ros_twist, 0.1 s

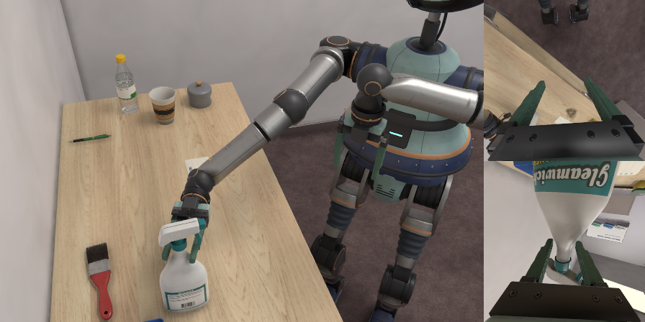R 774 -270 185, 92 39 0, -39 92 0, 46. L 410 -30 262, 0 0 -100, 0 100 0, 80. Camera 1237 153 969, -66 -39 -65, -51 86 0

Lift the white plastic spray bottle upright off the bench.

right_twist: {linear: {x: 0.023, y: 0.013, z: -0.001}, angular: {x: 0.00, y: 0.00, z: 0.00}}
right_gripper: {position: 0.046}
left_twist: {linear: {x: 0.000, y: 0.000, z: 0.000}, angular: {x: 0.00, y: 0.00, z: 0.00}}
left_gripper: {position: 0.080}
